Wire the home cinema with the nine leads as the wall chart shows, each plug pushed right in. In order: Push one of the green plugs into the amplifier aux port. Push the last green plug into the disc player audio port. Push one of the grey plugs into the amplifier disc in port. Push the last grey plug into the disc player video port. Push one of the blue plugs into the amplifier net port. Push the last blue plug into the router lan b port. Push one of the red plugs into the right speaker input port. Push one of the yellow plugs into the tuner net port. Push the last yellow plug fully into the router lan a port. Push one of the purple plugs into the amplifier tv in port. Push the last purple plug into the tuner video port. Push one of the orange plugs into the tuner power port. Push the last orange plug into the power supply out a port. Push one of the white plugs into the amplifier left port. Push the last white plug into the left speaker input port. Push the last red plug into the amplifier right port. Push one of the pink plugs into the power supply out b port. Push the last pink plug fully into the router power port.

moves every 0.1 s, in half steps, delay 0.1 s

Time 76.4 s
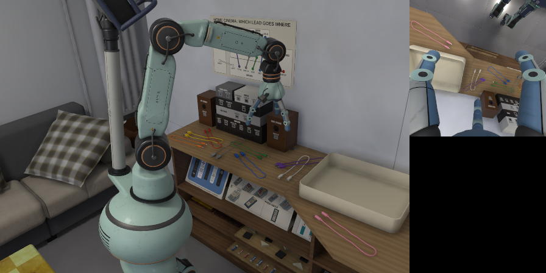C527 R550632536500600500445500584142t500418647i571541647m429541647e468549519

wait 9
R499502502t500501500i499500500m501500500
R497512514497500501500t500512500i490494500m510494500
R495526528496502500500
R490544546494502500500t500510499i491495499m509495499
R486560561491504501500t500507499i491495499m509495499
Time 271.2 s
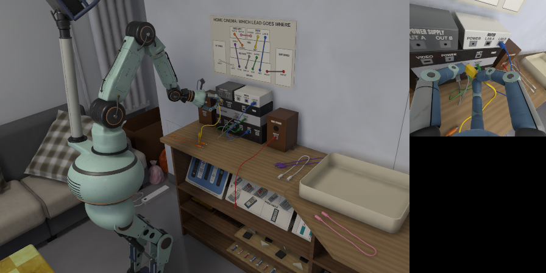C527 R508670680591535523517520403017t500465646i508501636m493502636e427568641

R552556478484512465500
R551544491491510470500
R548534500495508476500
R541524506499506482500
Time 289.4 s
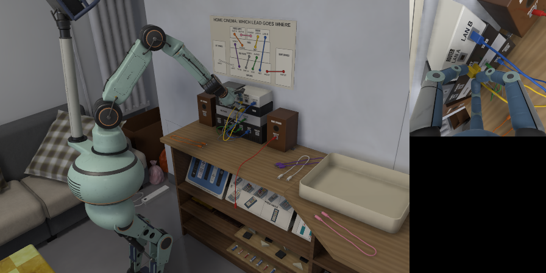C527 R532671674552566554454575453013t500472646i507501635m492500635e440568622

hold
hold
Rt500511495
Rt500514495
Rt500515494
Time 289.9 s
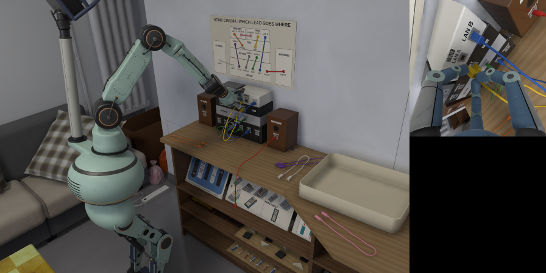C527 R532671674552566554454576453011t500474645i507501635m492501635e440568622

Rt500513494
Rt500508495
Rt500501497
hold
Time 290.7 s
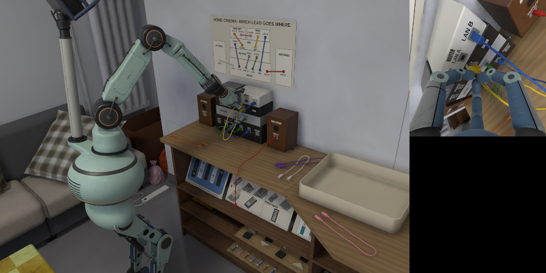C527 R532671674552566554454576453005t500485639i507503635m492502636e440568622

Rt500497498
Rt500503499
R500500500500502500500t500505500
R502500501504506500500
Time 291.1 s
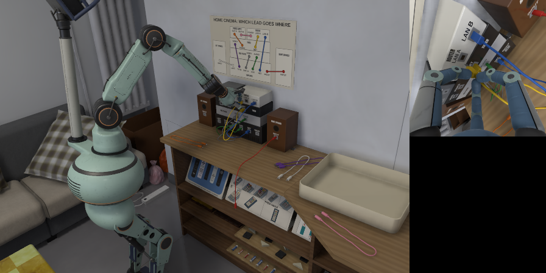C527 R532671674552566554454576453008t500480637i507502635m492501635e440568622

R505500504508512501500
R507502503510516502500
R507502503513518501500t500502500
R505502504513516501500t500505498
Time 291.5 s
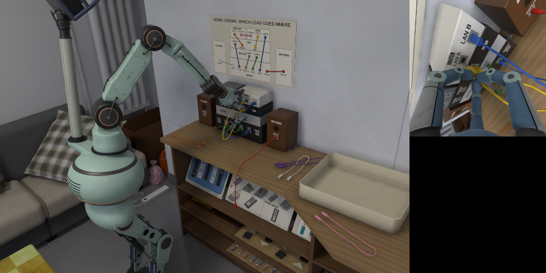C527 R533671674557563553450578462006t500483638i507502635m492501635e440569623

R503500503508514501500t500507495
R503500503506512500500
R504500502506508500500
Rt500504496
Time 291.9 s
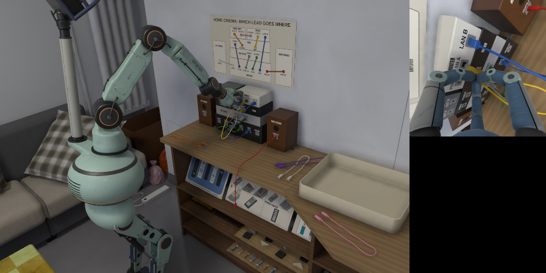C527 R534671675562560551446580473003t500486635i507503635m492502636e440569625

hold
Rt500495505
hold
hold
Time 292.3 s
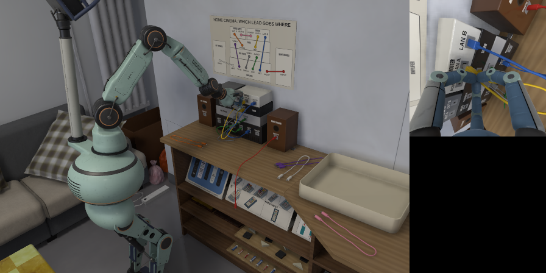C527 R534671675562559551446580474002t500488633i507502635m492501635e440569625

Rt500496503
Rt500495502
Rt500495501
hold
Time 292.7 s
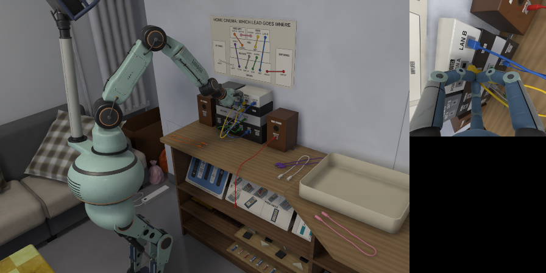C527 R534671675562559551446580474003t500486636i507502635m492501635e440569625

hold
R500500504
R500498506
R501498507
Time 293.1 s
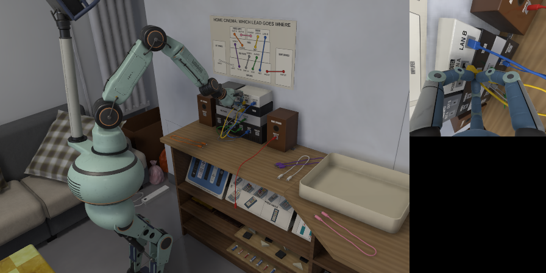C527 R534671675562559551446580474004t500484635i507501635m492501635e440569625

R504498506
R504500506
R506500507
R507500505
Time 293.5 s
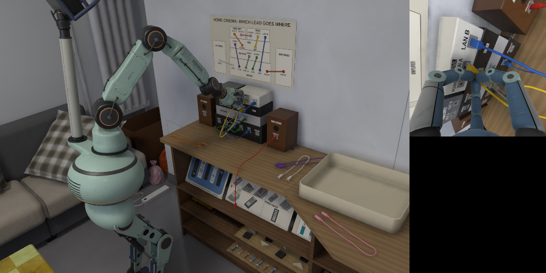C527 R535671677562559551446580474004t500484635i507501635m492501635e440570625

R505500504
R505500504
hold
hold
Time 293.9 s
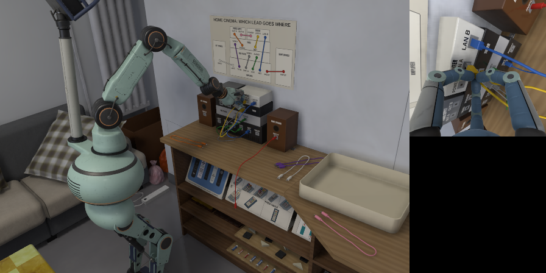C527 R535671677562559551446580474004t500485635i507501635m492501635e440570625

R502500501
R497500497
R493500495
R492500493
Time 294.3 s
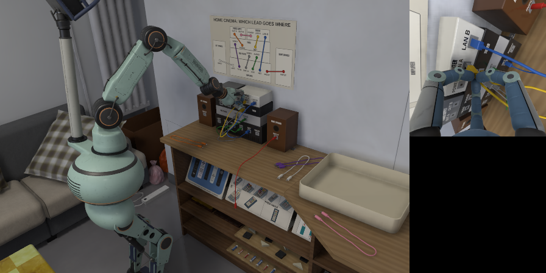C527 R535671677562559551446580474004t500484635i507501635m492501635e440570625

R494500493
R496500494
hold
hold
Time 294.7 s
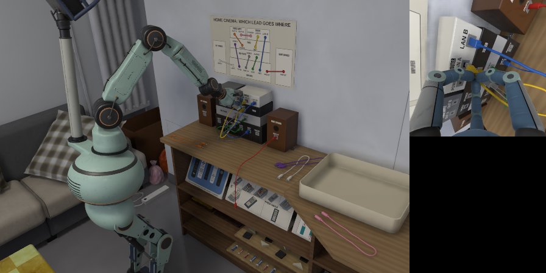C527 R534671675562559551446580474004t500484635i507501635m492501635e440569625

hold
R500504506
R501506513
R501506513
R500504511
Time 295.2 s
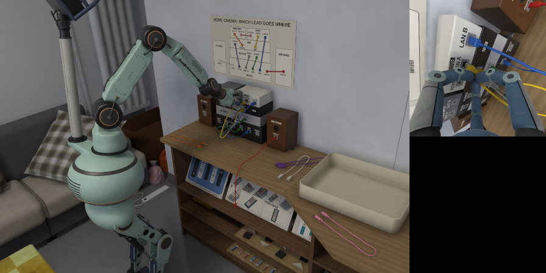C527 R534671676562559551446580474004t500484635i507501635m492501635e440570625

hold
hold
R500500500
hold
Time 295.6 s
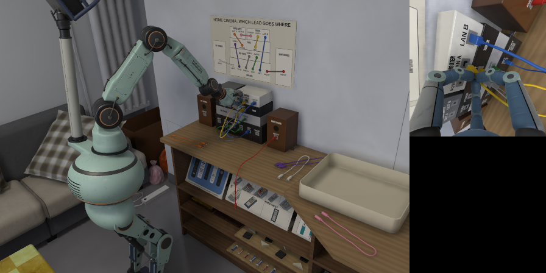C527 R534672678562559551446580474004t500484635i507501635m492501635e440570626

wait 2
R502500501
R504500502
R507500505
R508500507
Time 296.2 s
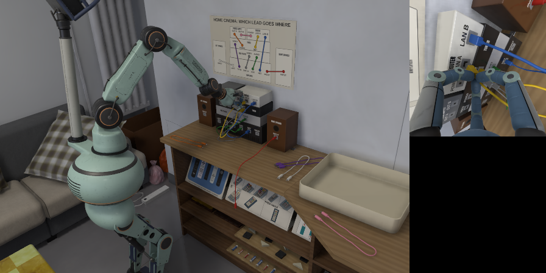C527 R534672678562559551446580474004t500484635i507501635m492501635e440570626

R507500509
R506500511t500500503
R509500510t500502503
R510500508t500502502
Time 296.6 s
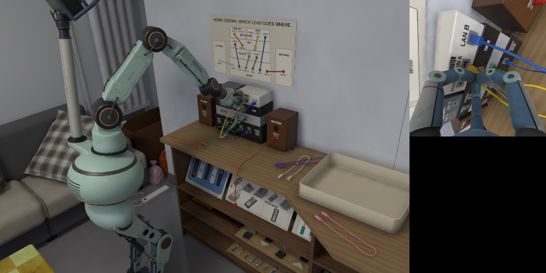C527 R534672678562559551446580474004t500486635i507503635m492502635e440570626

R512502507
Rt500497501i490496493
R511504509t500494500i490495493m509497494
R511504511
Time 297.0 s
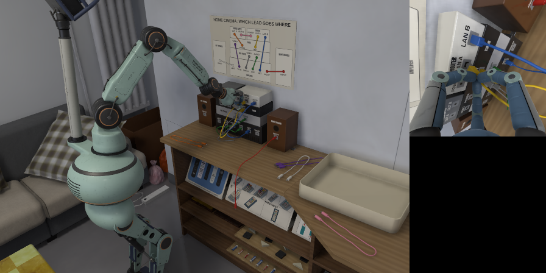C527 R534672678562559551446580474003t500488635i508503634m492503635e441571626

R510502513
hold
R513500512
Rt500500503
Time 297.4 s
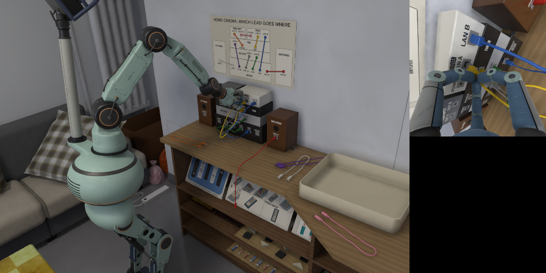C527 R534672679562559551445580474005t500484634i507503634m492502634e441571627

Rt500501503
hold
hold
R508502507t500502499
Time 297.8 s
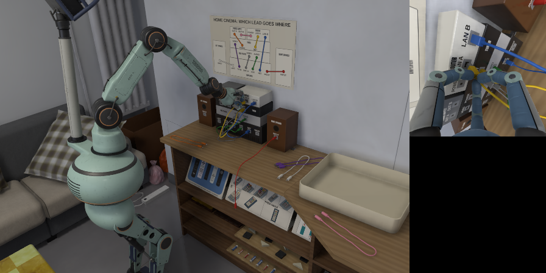C527 R534672679562559551445580474006t500484638i507504633m492503634e441571627

R504502502t500503496
R503504499
R499502497
R497500497
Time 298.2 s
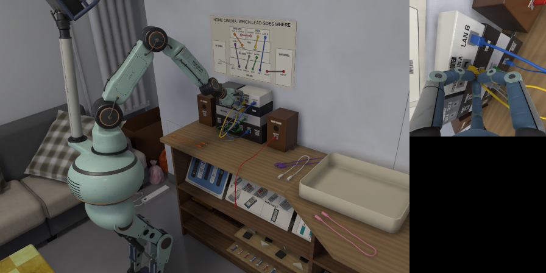C527 R534672678562559551446580474005t500485635i507503634m492502634e440570626

R497500497t500500503
R497500497t500500502
Rt500501501
Rt500502499
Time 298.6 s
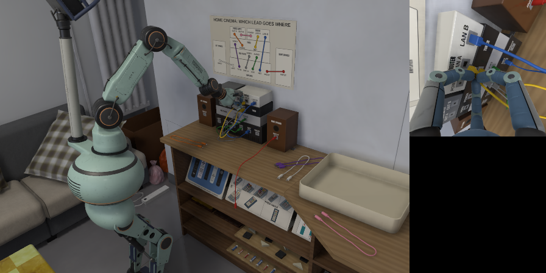C527 R534672678562559551446580474004t500485637i507502634m492501635e440570626

Rt500503497
Rt500503496
R502500501496498494500
R504500502491496490500
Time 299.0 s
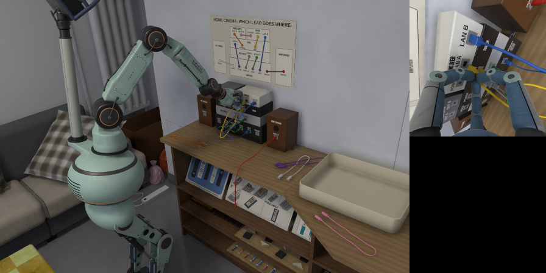C527 R534672678562559551446580474004t500485636i507502634m492501635e440570626

R504502502490494487500
R504502500492494488500t500497505
R503500499493496491500
R504500502495496491500t500496505
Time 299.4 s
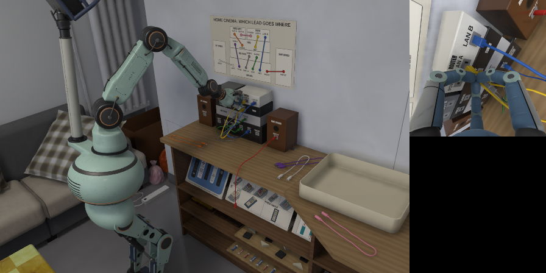C527 R535672678565557550454582467002t500487634i507501634m492500635e440570627

Rt500494504
Rt500492504
Rt500490504
hold
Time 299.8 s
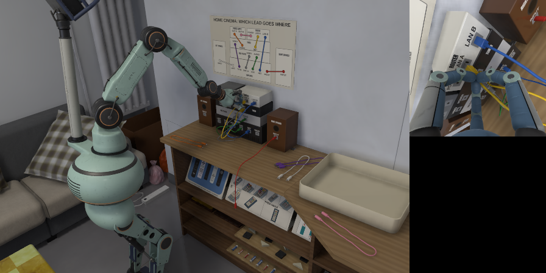C527 R535672677566556550457583464003t500487635i507502635m492501635e440571627

hold
R506504502
R506508502
R506508502
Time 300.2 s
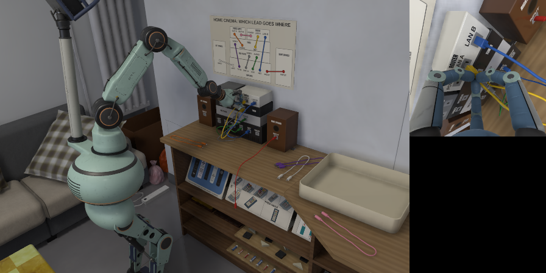C527 R535672677566556550458583464004t500485634i507501634m492500635e441571627

R505508504
hold
hold
hold
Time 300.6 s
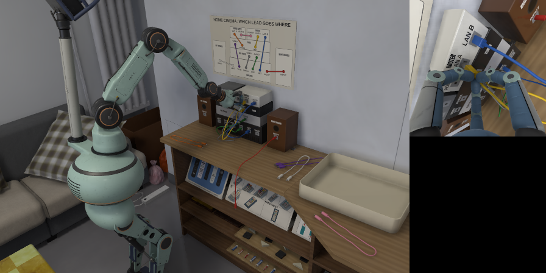C527 R535673678566556550458583464004t500484634i507501635m492500635e441571627

R506500502503498510500
R506498502506498517500
R506496502507498520500t500506500
R503496503507496520500t500514496
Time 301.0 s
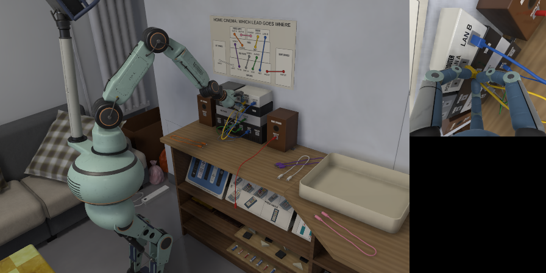C527 R535673678562559552453581465008t500478638i507502634m492501635e442571626

R503498503506496517500t500519492
R504502502505498515500t500520490i491494492m509496493
R505504504503498510500t500518490
R506504507t500512492m509493492
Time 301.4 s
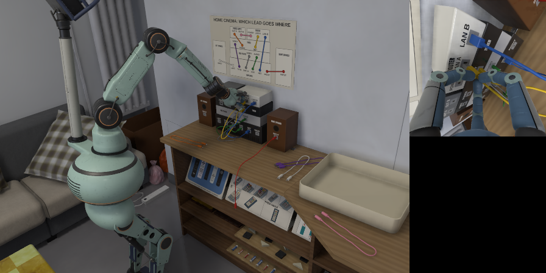C527 R535673678553563556443576468000t500493633i507505636m492504636e443572625

R506498507
R505498509t500487507
R506498507
R508496507t500484508
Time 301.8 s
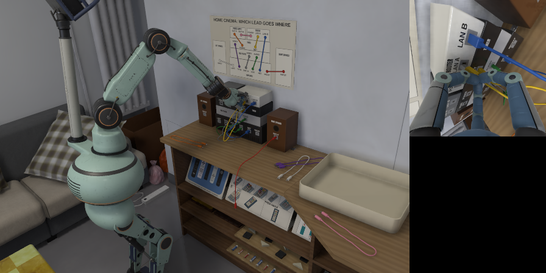C527 R535673678552564557443575468001t500493632i507505635m492505635e444572625

R510498506t500482508
Rt500483506
R503504503t500499501
Rt500507499
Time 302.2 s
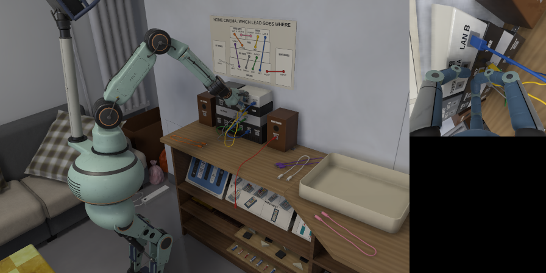C527 R537673679552564557443575468008t500475640i505499632m494499633e444573625

R499500502t500509499
hold
hold
R500498500t500501500
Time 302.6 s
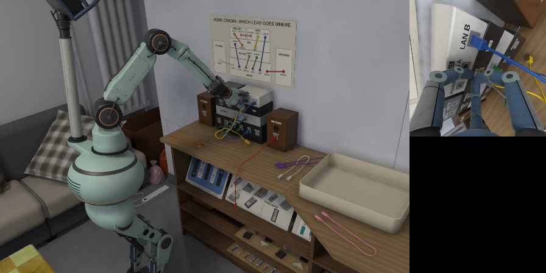C527 R537673680552564557443576468003t500482640i505499632m494499633e444573625

hold
hold
hold
hold
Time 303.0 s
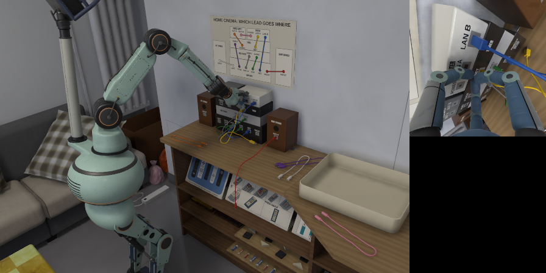C527 R537673680552564557443576468003t500483640i505499632m494499633e444573625

hold
hold
hold
hold
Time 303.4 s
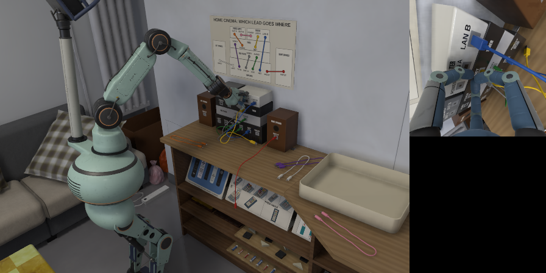C527 R537673680552564557443576468003t500483640i505499632m494499633e444573625

hold
hold
hold
R493490491t500502493i508508501m493508500
R482480482t500498493i512510500m489510500
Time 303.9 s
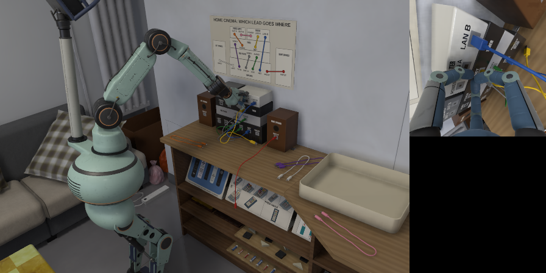C527 R537673680552564557443576468003t500483640i505499632m494499633e444573625

R463470474496496498500i511509501
R447464472494488500500m494505501
R426464474490478498500
R408466478486470497500
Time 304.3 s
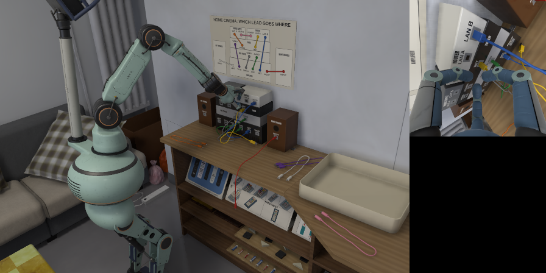C527 R527666674549565558446575462021t500481633i516509633m484509633e434564620

R395470483482462497500m500501500
R391474486480458496500
R392476489480456496500
R392476490481454494500
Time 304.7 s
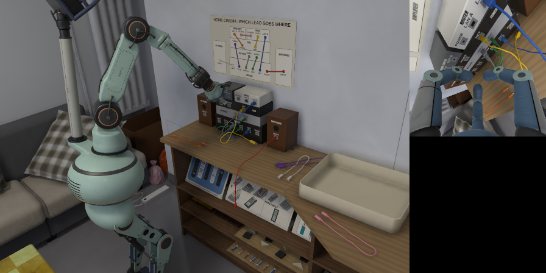C527 R505660671536571560462570440022t500481633i517509633m484510633e419554616

R393476493483454495500
R397476493483456495500
R408478493483460495500
R421482494483464493500
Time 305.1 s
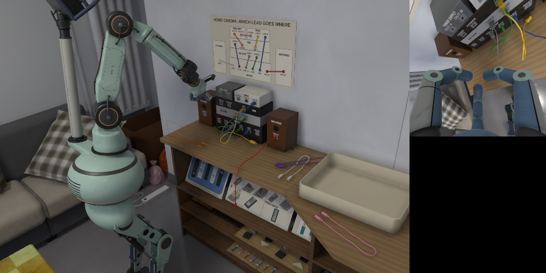C527 R484655669522577560485564424022t500481633i517509633m484510633e408550612

R433484494487468495500
R443486496489470495500
R456488497491476496500
R465492496493482497500
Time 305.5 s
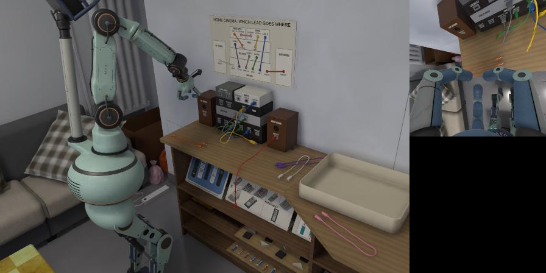C527 R469652668512582556507556417022t500481633i517509633m484510633e397547609

R479496498
hold
hold
hold
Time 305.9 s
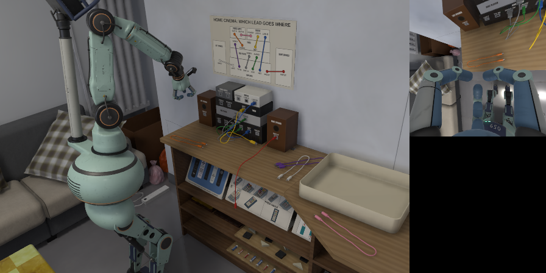C527 R464651667509583554515553416022t500481633i517509633m484510633e393547607

hold
B500498500
B500496500
B500493500
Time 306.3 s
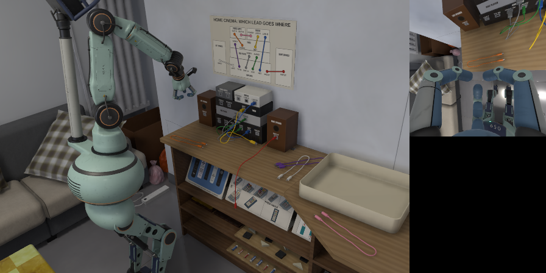C527 R464651667509583554515553416022t500481633i517509633m484510633e394547607

B501489500
B501486500
B501484500
B501481500
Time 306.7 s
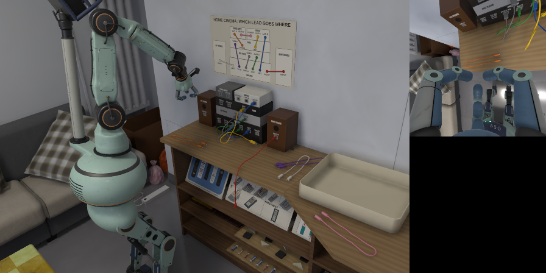C527 R468651664509583554514553416022t500481633i517509633m484510633e397547605

B501478500
B501475499
B501473499
B501471500
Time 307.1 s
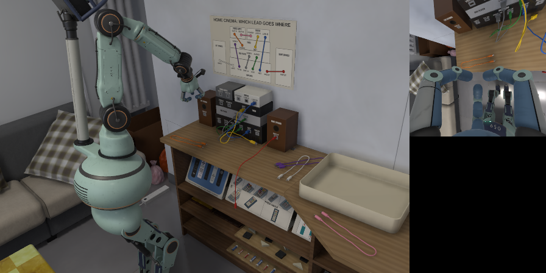C527 R476651657509583554514553416022t500481633i517509633m484510633e404547598

B501469500
B501467500
B501465500
B502464500
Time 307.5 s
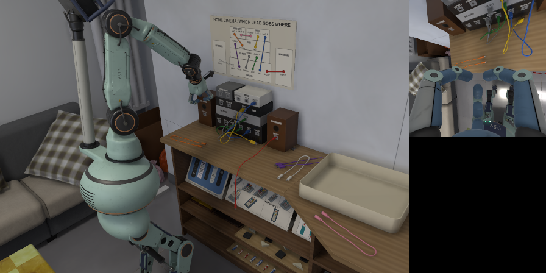C527 R487651647509583554514553416022t500481633i517509633m484510633e417547587

B502463499
B502462499
B501461500
B501460500
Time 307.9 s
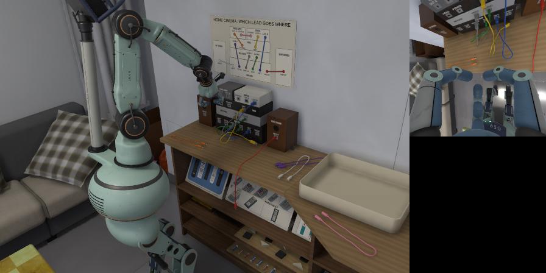C527 R498651637509583554514553416022t500481633i517509633m484510633e426547579

B502460500
B502460499
B502461499
B502461500
